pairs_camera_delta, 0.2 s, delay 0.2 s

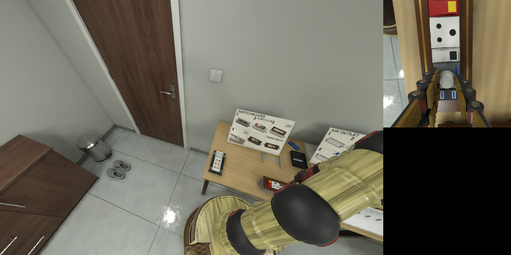R 632 388 820, 0 64 77, 33 -72 60, 24. Base. Camera 1742, 0 -64 -77

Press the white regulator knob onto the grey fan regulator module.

position x=+0 y=+7 z=+7 rotation rx=+0.1 ry=+0.1 rz=+0.0 grip=-11 | base forward=+0 left=+0 turn_left=+0.0
